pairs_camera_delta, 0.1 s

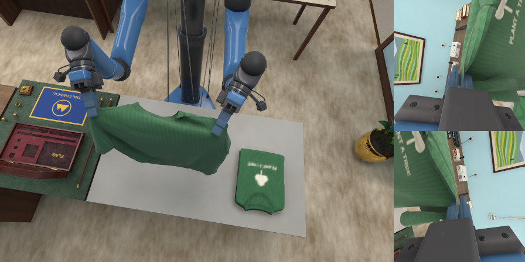R -314 -55 701, 20 98 8, -3 9 -100, 6. L 59 0 694, -48 88 9, 3 -9 100, 7. Base. Camera 1396, 4 -38 -92

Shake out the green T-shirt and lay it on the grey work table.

R: position x=+2 y=-12 z=+72 rotation rx=+0.0 ry=+0.0 rz=-0.1 grip=-6 | L: position x=+3 y=-11 z=+72 rotation rx=-0.1 ry=-0.1 rz=+0.0 grip=-1 | base forward=+0 left=+0 turn_left=+0.0
